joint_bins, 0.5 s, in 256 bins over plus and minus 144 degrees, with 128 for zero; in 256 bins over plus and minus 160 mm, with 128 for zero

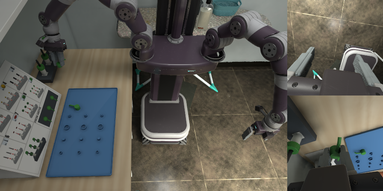R joints 92 24 18 89 26 50 77, 126 -625 931, 33 -3 -94, 11 99 0, 25. L joints 26 38 36 75 1 31 -27, 451 371 756, 0 0 -100, 0 -100 0, 94. Torso joints 633. Base. Camera 839 -183 1633, -59 0 -81, -1 100 1

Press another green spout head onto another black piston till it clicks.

132 134 122 120 122 125 168 1 128 128 128 128 128 128 128 255 128 128 128 128
